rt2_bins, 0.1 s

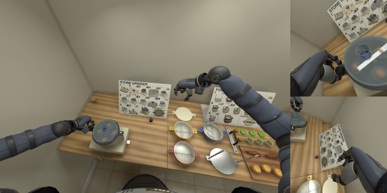R 530 -200 377, 0 0 -100, 70 71 0, 27, tips 14 18 124, 15 75 126, 6 44 74, -10 40 66, -22 39 60. L 437 352 178, -1 -1 -100, -99 11 1, 6, tips 4 -30 125, 27 -58 126, 7 -44 70, -10 -42 62, -22 -40 56. Base. Head 0 49. Camera 127 0 833, 66 0 -75, 0 -100 0

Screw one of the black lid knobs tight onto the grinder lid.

0 128 128 128 128 128 128 183 128 128 128 128 128 128 128 128 128 128 128 128 128 128 128 128 128 128 128 128 128 255 122 139 131 133 117 131 128 128 128 128 128 128 128 128 128 128 128 128 128 128
